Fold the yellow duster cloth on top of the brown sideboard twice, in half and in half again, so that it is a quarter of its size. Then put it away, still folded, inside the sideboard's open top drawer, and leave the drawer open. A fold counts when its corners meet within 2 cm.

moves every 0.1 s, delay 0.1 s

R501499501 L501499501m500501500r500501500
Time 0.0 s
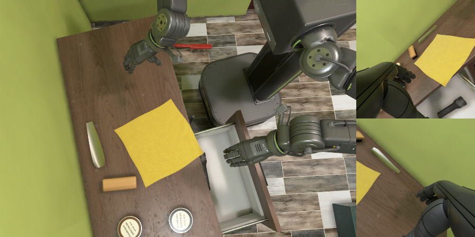C577 R476686330500600500404500473081t513490603i518589604m503590605r489590602l476588586e502621410 L549682265500600501596500527081t513510603i518411604m503410605r489410602l476412586e645623269

R503505494500498500500t500506501i500494501m500494500r500494500l500496502 L491506500500498500500t500494501i500506501m500506500r500506500l500504502
R506514484499495500500t500511501i500489501m500488500r500488500l500491504 L476516498499495500500t500489501i500511501m500512500r500512500l500509504
R508522474499493500500t500511501i500487501m500488500r500488500 L462525497499493500500t500488501i500513501m500512500r500512500
R509525469500492500500t500512500i500489500m500488500r500489500l500495503 L455529496500492501500t500488500i500511500m500512500r500512500l500505503
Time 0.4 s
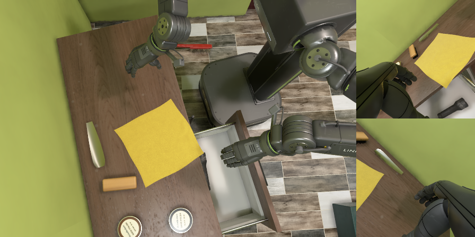C577 R477690325500600500405500469066t513499605i518578606m503579605r490579602l476580589e502624406 L542687264501600500595499531066t513500605i518422606m503421605r489421602l476420589e637626261

R510525468500491500500t500509500i500494500l501494502 L454530496500491501500t500492500i500506500r500507500l501506502
R511525469500491500500t500510500i500496500m500497500r500494500l501493502 L456529496500491501500t500490500i500504500m500503500r500506500l501507502
R512525470499491501500t500502500i500499500m500498500r500498500l500494501e501524474 L456529497499491501500t500498500i500501500m500502500r500502500l500506501
R511525470499491501500t500503500i500499500r500496500l500496500e498535477 L455529497499491501500t500497500i500501500r500503500l500504500
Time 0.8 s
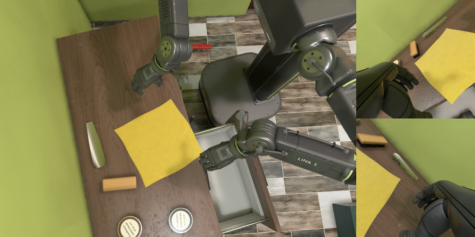C577 R480698314500600501408501460050t513509605i518572606m503572605r490572602l477574591e502629398 L528696262501600501592499540050t513491605i518428606m503428605r490429602l477426591e623638250

R511525469499491501500t501517498i500491499m500494499e498541479 L455530496499491501500t501484498i500509499m500506499
R510525469499492500500t500501500i500498500m500497500l500499500e499546479 L455530496499491501500t500499500i500502500m500503500l500501500e451570499
R508520477499494500500t500505500i500496500m500496500e501537484 L465524498499493501500t500495500i500504500m500503500
R506511488t499492500i500502500m500500501 L480513500t499507500i500498500m500500501
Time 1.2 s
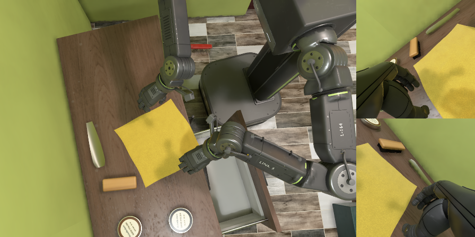C577 R484708302500600501414500450039t513516604i518567605m503568605r490569602l477571591e502645388 L511708260501600501586499550040t513485604i518433605m503432605r490431602l477429591e602669245

Rt500495500
Rm500501500 Lt500505500m500499500
R501499501
L500499501
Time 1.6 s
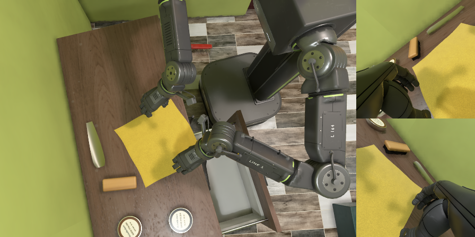C577 R484709301500600500414500449044t513511604i518568605m503568605r490569602l477570592e502647388 L509709260500600500586500551045t513489604i518432605m503432605r490431602l477430592e600672246

hold
hold
R501499502
hold
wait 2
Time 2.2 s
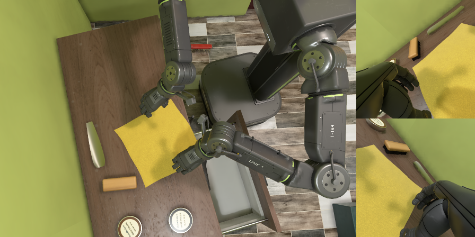C577 R484709301500600500414500449045t513511604i518568605m503568605r490569602l477570592e502647388 L509709260500600500586500551045t513489604i518432605m503432605r490431602l477430592e600672246

R490505496500499500500e500517498 L491505495
R481511491e501531493 L483511490500499500500
R476519488500499500500e505539489 L477519487
R477524489e508541489 L479523488
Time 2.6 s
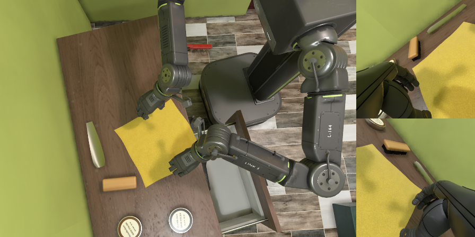C577 R480711299500600500415500448045t513511604i518568605m503568605r490569602l477570592e502652387 L505712258500600500585500552045t513489604i518432605m503432605r490431602l477430592e598674246

R485526493e508537491 L486524492
R492525497e507531494 L493524497
R497521500e506526497 L498521499
R500517501e505520498 L499517501
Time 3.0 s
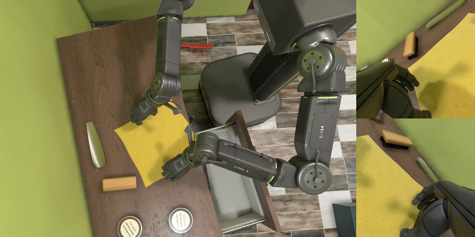C577 R475721296500600500415500448045t513511604i518568605m503568605r490569602l477570592e504664384 L500721255500600500585500552045t513489604i518432605m503432605r490431602l477430592e594679248

R501511501 L501511501
R501505501
L501500501
hold
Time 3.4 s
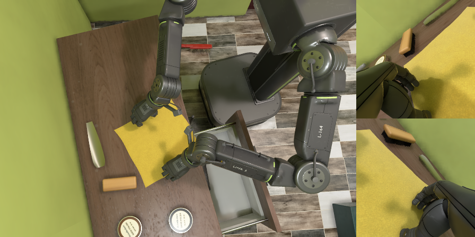C577 R475724296500600500415500448045t513511604i518568605m503568605r490569602l477570592e505669383 L500725255500600500585500552045t513489604i518432605m503432605r490431602l477430592e594681249

hold
hold
hold
R501498502 L501498502
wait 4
R501501501 L501500501
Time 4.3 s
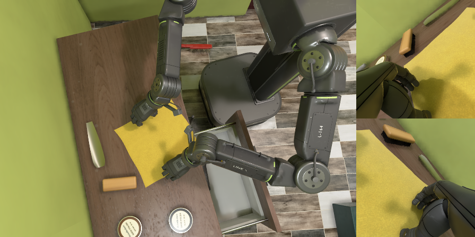C577 R475724296500600500415500448045t513511604i518568605m503568605r490569602l477570592e505669384 L500724255500600500585500552045t513489604i518432605m503432605r490431602l477430592e594681249

R501502501 L501501501
R501502501 L500502501
R501502501 L500503501
R500502501 L501503501
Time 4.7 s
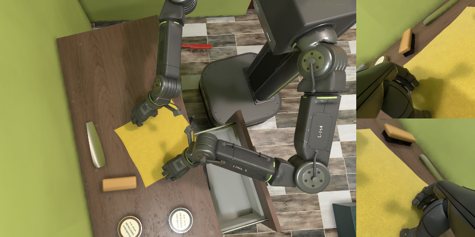C577 R475725296500600500415500448045t513511604i518568605m503568605r490569602l477570592e505670383 L500725255500600500585500552045t513489604i518432605m503432605r490431602l477430592e594681249

R500502502 L501503501
R500502502 L501502501
R501502502 L501502501
R501502501
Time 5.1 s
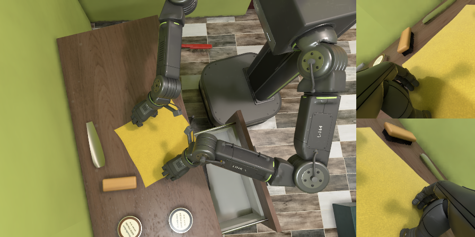C577 R475726296500600500415500448045t513511604i518568605m503568605r490569602l477570592e505670383 L500726255500600500585500552045t513489604i518432605m503432605r490431602l477430592e594682249

hold
L500500501
hold
Lm500501500
Rt500499500
L501501501
hold
R501502501 L501502501
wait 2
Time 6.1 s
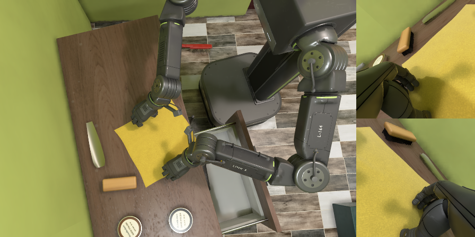C577 R475726296500600500415500448045t512511604i518568605m503568605r490569602l477570592e506670383 L500727255500600500585500552045t513489604i518432605m503432605r490431602l477430592e594682249

hold
hold
R501502501501500499500
Lm500500501
hold
Rm500499501
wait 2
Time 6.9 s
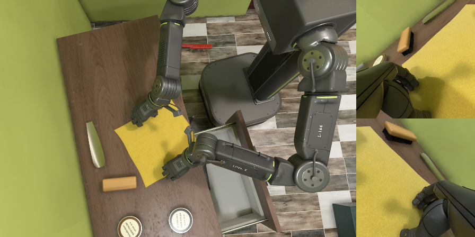C577 R475726296500600500415500448045t512511604i517568605m503568605r490569602l477570592e506670383 L500726255500600500585501552045t513490604i518432605m503432605r490431602l477430592e594682249

R501502502t500501500i500499500r500496500l500495500 L501502501t500498500i500501500m500501500r500505500l500505500
R502502503t501507500i500496500m500498500r500494500l500494500 L502502502t500492500i500504500m500502500r500507500l500506500
R504503503t501513499i500493500m500496500 L503502503t501486498i500507499m500504499l500505500
R504503504t501516497i500492499m500495499r500497500l500497500 L504502503t501484497i500508499m500505499l500503500
R504502503t501514497i500492499m500494499r500496500l500497500 L504502503t501486497i500507499m500506499r500503500l500503500
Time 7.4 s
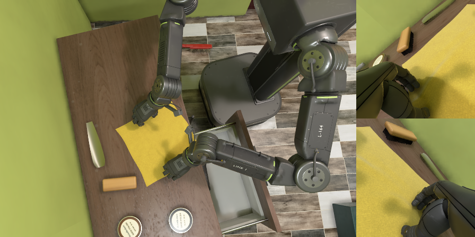C577 R475726296500600500415500448030t513522604i517563605m503565605r490563602l477564592e505670383 L501727256500600500585500552029t513478603i518438604m503435604r490438602l477436592e594682249

R504502504t500510498i500492499m500494500r500495500l500495500 L504501503t501491499i500506500m500505500r500504500l500505500
R505502504i500493499m500495500r500495500l500495500 L504501503t500495499i500506499m500505500r500505500
R505502504t500504499i500494499m500496500r500496500l500495500 L505502503t500495499i500506499m500504500r500505500l500505500
R505502503t499494503i500500501m500498501r500497500 L505502503t500496499i500505499m500504500r500504500l500504500
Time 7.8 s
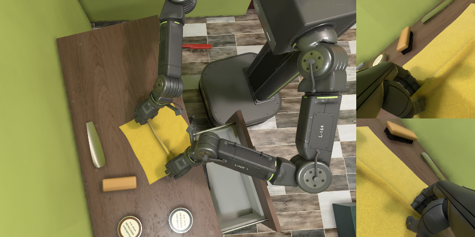C577 R476726297500600500415500448014t513531602i517556604m503559604r490558602l477559592e505670384 L502727256499600500585501552015t514470601i518444604m503441604r490442602l477440592e595681249

R505501503i500500502m500497501r500498500 L504501504t500496500i500504500m500504500r500503500l500504500
R505501504t499496502i500500501m500497501r500496500l500496500 L504502504r500503500
R504503504t500500501i500497501m500496501 L504502503t500497500i500503500m500503501r500503500l500503500
R504503504t500503500i500495500m500496500r500495500l500495500 L505502503t500497499i500503500r500503500l500503500
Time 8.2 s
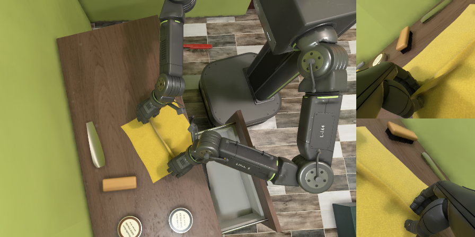C577 R478726298500600500415500448017t513526604i517556605m503556605r490554602l476555592e504670385 L503727257499600500585501552006t514466601i518449603m503446603r490446602l477445592e596681249

R504503504t500503500m500495500r500494500l500495500 L505502503t500497499i500503500m500503500r500503500l500503500
R504503503t500504500i500494500m500495500r500494500l500495500 Lt500497499i500503500r500503500l500503500
Ri500495500m500495500r500494500l501495500
Rt500503500i500495500m500495500r500494500l501495500 Li500503499m500502500r500502500l500502500
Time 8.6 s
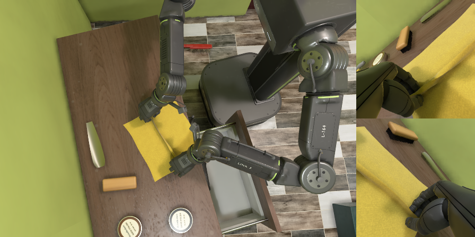C577 R479726299500600500415500448007t513530604i517550605m503550605r490547603l476549592e504670386 L504727258499600500585501552001t514464601i518451604m504449603r490450602l476449592e597680248

Rt500504500i500494500m500495500r500494500l500495500 L501503502t500497499
Rt500504500i500495500m500495500r500494499l500495500 Lt500496499i500503499
Rt500504500i500494499m500495500l500495500 Lr500501500l500501500
Rt500506500i500494499m500495500
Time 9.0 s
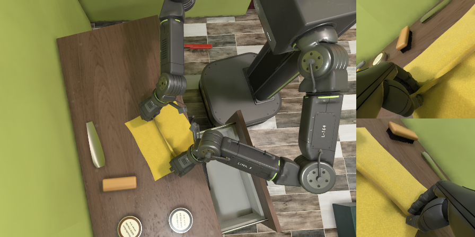C577 R479726299500600500415500448000t513532605i517545606m503544606r489539602l477542592e504670386 L504727258499600500585501552000t514463601i518451604m504450603r490452602l476450592e597680248

Ri500494498m500494499r500499500 Li499504500r500501500
Rt500504499i500496499m500498499
Rt501511496i500494498m500496498 L501503501t500496499i500505499m500502500r500501500l501501500
Rt501517494i499491497m501495498 Lt501495498r500501500
Rt502520492i499489496m501494497 Lm500502500r500501500l500502500
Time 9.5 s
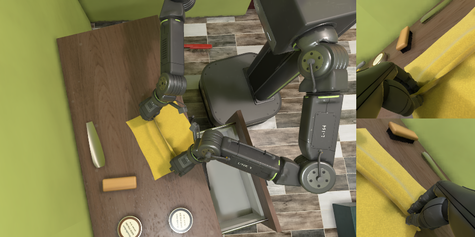C577 R479726299500600500415501448000t513533606i518544606m503543606r489538602l477540592e504670386 L504727258499600500585501552000t513464601i517451604m504450604r490453602l477451592e597680248

Lt500494498i500505499m500502500r500501500
hold
Lr500501500
L501503502i499506498m500502499r500501500l500501500
R501502501 L501502502t500493497
R501501501 L501501502r500501500
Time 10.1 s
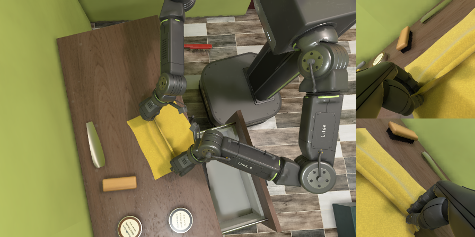C577 R479726299500600501415501448000t513534605i519543606m504542606r489538602l477540592e504670386 L504727258499600500585501552000t514464602i517452605m503452604r490455602l476454592e597680248

Rt501519493 L501501501
R502499502 L501499501m500502500
R502497502 L501497501
R501494501t501519493 L501494501
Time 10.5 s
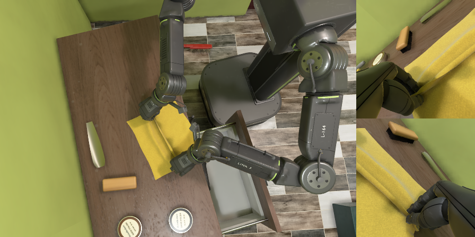C577 R479726299501600501415501448000t513534605i519543606m504542606r489538602l477540592e504670386 L504727258500600500585500552000t513464602i517452605m503452604r490455602l476454592e597680248

R501492501 L501491501
R501492502 L501491501m500502499
R501495502
Rm500494497
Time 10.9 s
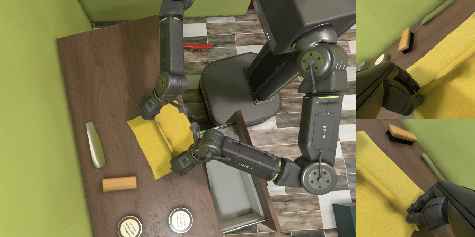C577 R479724299501600501415501448000t513535605i519543606m504542606r489538602l477540592e503669387 L504724258500600500585500552000t513464602i517452605m503452604r490455602l476454592e597679248

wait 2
R501499502499500500500t501516494i498491497m500496498r500502500l500501500
R502499502499500501500t500504497i498501499m500504499r500507501l498506501
R503500503t500490499i499511500m500510499r499515501l499515501
R504500503t500486499i499514500m500515500r500517501l500521500
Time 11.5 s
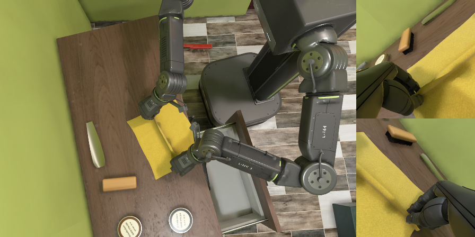C577 R479723299500600500415500448000t513534605i519544606m503543605r489541602l476542592e503669387 L504724258500600500585500552000t513464602i517452605m503453604r490455602l476454592e597679248

R504500503t500485499i499515499m500513500r501511499l501513499
R505500503t500492500i500508499r501507499l501506499
R505500504m500503500
R505500504l501501500
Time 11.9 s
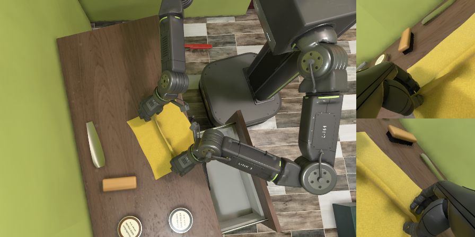C577 R480724299500600500415500448025t513520604i517559606m503558605r490557602l476560592e503669388 L504724258500600500585500552000t513464602i517452605m503453604r490455602l476454592e597679248

R503500503
hold
hold
R501500501t500502500i500498500m500498500r500498500l500498500
R500503500t500505499m500499500
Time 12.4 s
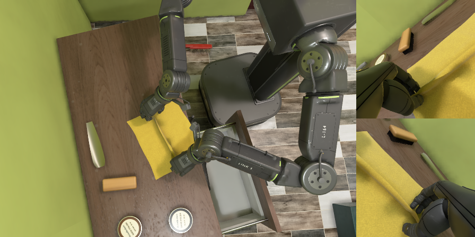C577 R481724300500600500415500448026t513520604i518559605m503559605r490559602l477561592e502669388 L504724258500600500585500552000t513464602i517452605m503453604r490455602l476454592e597679248

R499506500t500502500m500499500
R499507500t500504500i500498500
R500505501t500508498i500496499m500498499
R501503501t500499500i499500500m500499500
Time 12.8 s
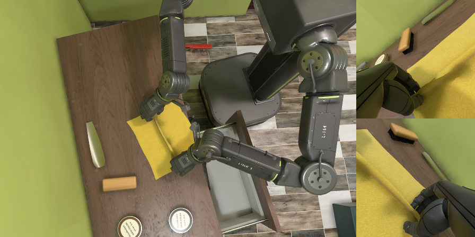C577 R481726300500600500415500448020t513524604i518556605m503557605r490557602l477559592e503670388 L504724258500600500585500552000t513464602i517452605m503453604r490455602l476454592e597679248

R501503502i500501500
Ri500502501
Rt500496501i500502501
Rt499496501
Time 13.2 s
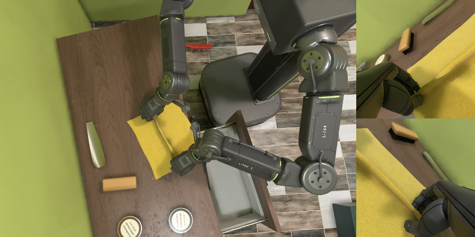C577 R481726300500600500415499448019t513524604i518555605m503557605r490557602l477559592e503670388 L504724258500600500585500552000t513464602i517452605m503453604r490455602l476454592e597679248

Ri500502501
Rt499496501m501500501
Ri500503501
Ri500503500
Rt500496501i500504500m500501500
hold
Rm499501500
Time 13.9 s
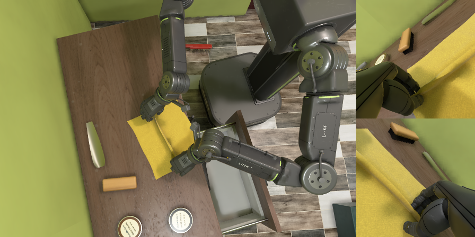C577 R481726300500600500415500448022t513523605i518558605m504557605r490557602l477559592e503670388 L504724258500600500585500552000t513464602i517452605m503453604r490455602l476454592e597679248

hold
Rt499499500i501500500m500499500r500499500l500498500
R501503502t500501500i500499500r500495500l500495500
R503502503t500507498i500496499m500498499
R504502503t501513497i499493499m500497499
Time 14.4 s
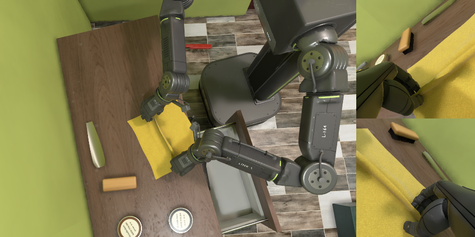C577 R481726300500600500415500448020t513524604i518557605m503556605r490553602l477555592e503670388 L504724258500600500585500552000t513464602i517452605m503453604r490455602l476454592e597679248

R504502503t501514496i500493498m500497499
R504502503i500495499m500497500l500499500
R505501504t500506498i500496499m500497500r500498500l500498500
Rl500498500
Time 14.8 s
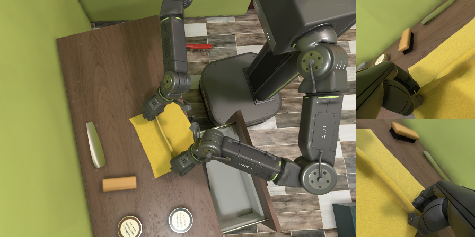C577 R482727301500600500415500448001t514537600i518550604m503552604r490551602l477553592e503670389 L504724258500600500585500552000t513464602i517452605m503453604r490455602l476454592e597679248

R502502503i500497500m500498500r500498500l500498500
R501502502t500503499r500498500l500498500
Ri500497499l500498500
Rt501504499i500496499m500499500r500498500l500498500
hold
Rm500499500
R501499501500500500500t500504499m500498500
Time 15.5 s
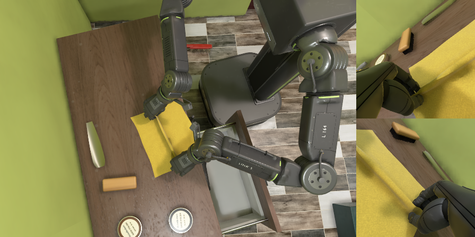C577 R483726301499600500415499448000t514538601i518550604m503549604r490548602l477549592e502670389 L504724258500600500585500552000t513464602i517452605m503453604r490455602l476454592e597679248

Rt500501500i500498500m500500501r500501500l500501500
R502498502t499493502i500502501m500503501r499505500l500505500
R504497503t499487503i500505501m500506501r500508500l500506500
R504496504t499486503i500506501m500506501r500507500l500507500
R504497504499500502500
R503498503497500504500
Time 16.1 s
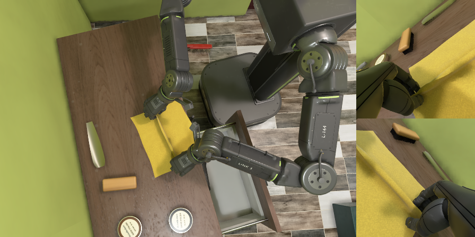C577 R484726301499600500415499448014t513527604i518554605m503554605r490555602l477555592e502670390 L504724258500600500585500552000t513464602i517452605m503453604r490455602l476454592e597679248

R503499502496500506500
R503499502496500506500
R502499502497500505500
hold
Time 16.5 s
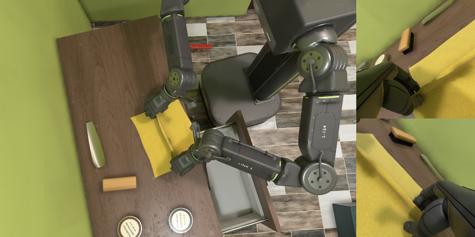C577 R484725302493600496415492448020t512523605i518556605m503556605r490556602l477558592e501670391 L504724258500600500585500552000t513464602i517452605m503453604r490455602l476454592e597679248

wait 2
R501500501
hold
R501501501
R500502501
R500503501
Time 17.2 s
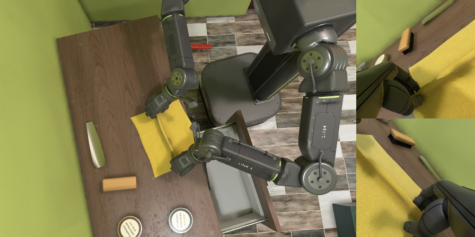C577 R484726302491599495415490448020t512523605i518556605m503556605r490556602l477558592e501670392 L504724258500600500585500552000t513464602i517452605m503453604r490455602l476454592e597679248

hold
hold
hold
Rt501501500i500498500m500499500r500496500l500496500
R502503502t501507498i500497499m500498499r500494500l500494500
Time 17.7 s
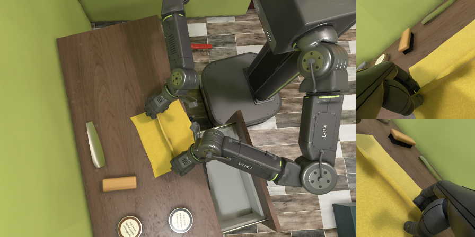C577 R484726302491599495415490448020t512523604i518556605m503556605r490556602l477558592e501670392 L504724258500600500585500552000t513464602i517452605m503453604r490455602l476454592e597679248

R504503503t501512497i499494498m500497499
R505502504t502515496i499493498m500496499r500497500
R505501504
R505501504i500496499m500497499r500498500l500498500
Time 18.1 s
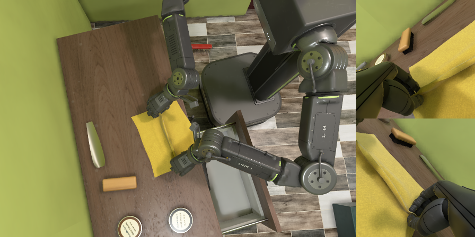C577 R486727303491599495415490448001t514537601i517549604m503552604r490550602l476552592e501671392 L504724258500600500585500552000t513464602i517452605m503453604r490455602l476454592e597679248

R505501504t500504499i500496499r500498500
R503502503m500498500r500498500l500498500
R502502502m500498500
Rt500504499i500495499r500498500l501498500
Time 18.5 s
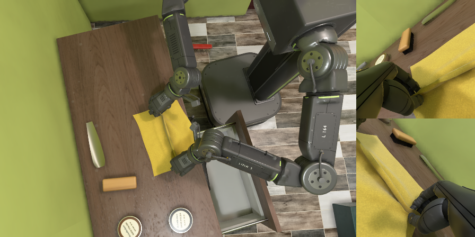C577 R487727303491599494415489448000t514537602i517549604m503550604r490547602l477549592e501671393 L504724258500600500585500552000t513464602i517452605m503453604r490455602l476454592e597679248

Rt500505498m500497499
hold
Ri500494498r500499500l500499500
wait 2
R501500502500500499500
R501499502501500498500
R501497501
R500495501 L501498501
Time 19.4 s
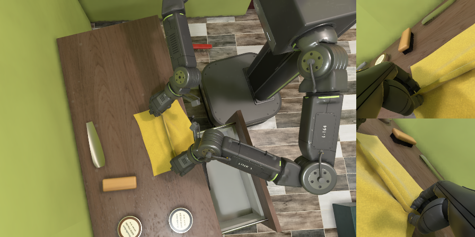C577 R487726303492600495415490448000t514537601i517549604m503549604r490546602l477547592e501671393 L504724258500600500585500552000t513464602i517452605m503453604r490455602l476454592e597679248

R499491500t500506498 L501494501
R498487500501500499500 L501491501
R497484498501500498500m500498500 L501488501
R496484497501500497500 L501487501
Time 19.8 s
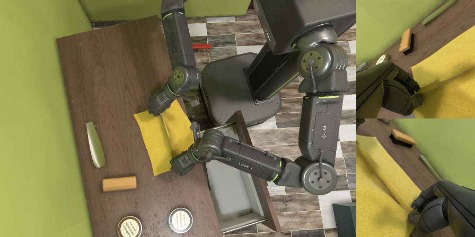C577 R486724303493600496415492448000t514537602i517549604m503549604r490546602l477547592e501669393 L504723258500600500585500552000t513464602i517452605m503453604r490455602l476454592e597679248

R495486497502500497500r500499500 L501488501
R495490498502500497500i500493498l500499500 L500491501
Rm500498499
hold
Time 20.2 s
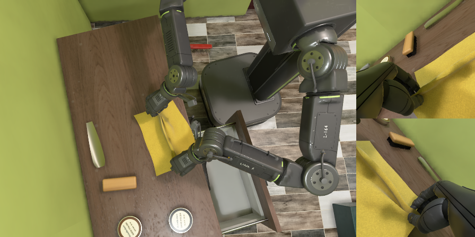C577 R485719302497600498415496448000t514537602i518549604m503549605r490545602l477547592e501666391 L504719258500600500585500552000t513464602i517452605m503453604r490455602l476454592e597677247

Rt500507497m500497499 L501499501
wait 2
R500499503r500499500 L500499503
R498499512500501500500e496495507 L496499511
R496499523500502500500e492489517 L491499521e484508503
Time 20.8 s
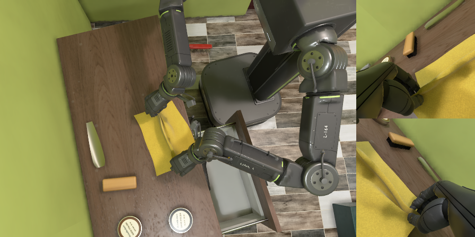C577 R484719302497600498415497448000t514537602i518549605m503548605r490545602l477546592e500665392 L504719258500600500585500552000t513464602i517452605m503453604r490455602l476454592e596678248

R494499530500503499500e490488523 L487500527500501500500e478508504
R493500532501504499500 L486501529499502500500e477506504
R494501528501504498500 L487503526500502500500e479504504
R496503523501503498500 L490505521500502500500e482501503
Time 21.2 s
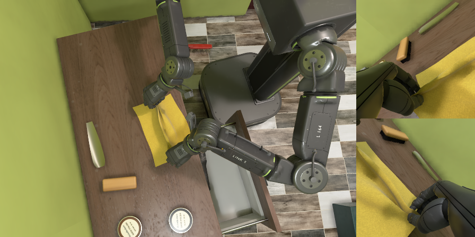C577 R482719310498600498413497450000t514537602i518549605m503548605r490544602l477546592e497662398 L500719266500600500586500551000t513464602i517452605m503453604r490455602l476454592e591680249

R497505519501503498500 L492508517e486500502
R498505517501503499500e497497510 L493510516500502500500
R499503512501502499500t500502499i499497499m501500500r500503500l500503500 L495507511
Rt499493501i500503500m500505500r500508500l499508500 L498503506
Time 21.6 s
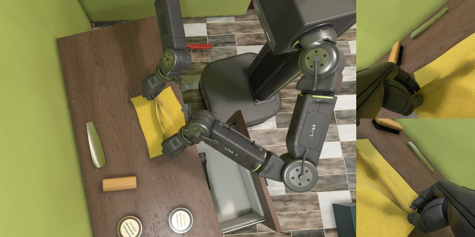C577 R481721318500600499411499454000t514537602i518549605m503548604r490544602l477546592e496662404 L496722272500600500587500550000t513464602i517452605m503453604r490455602l476454592e585681250

R500500502t499486503i500507501m500508501r500508500l500510500
Rt499486503i500508501m500507501r500508500
Rr500506500l501505500
Rt500496500m500502500
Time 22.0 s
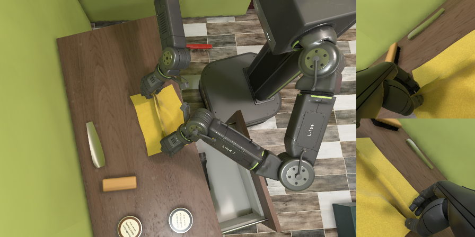C577 R480721319500600500411500455016t513526604i518554605m503555605r490553602l477556592e495661405 L496723274500600500587500549000t513464602i517452605m503453604r490455602l476454592e584681250

Rl500502500
Rr500501500
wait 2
R501497501
R501494501
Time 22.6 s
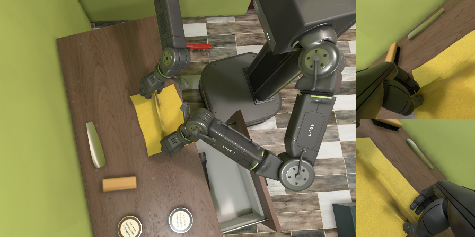C577 R480721319500600500411500455022t513522604i517557605m503557605r490557602l477559592e495661405 L496723274500600500587500549000t513464602i517452605m503453604r490455602l476454592e584681250

R500489501
R499485501
R495482499
R490482496
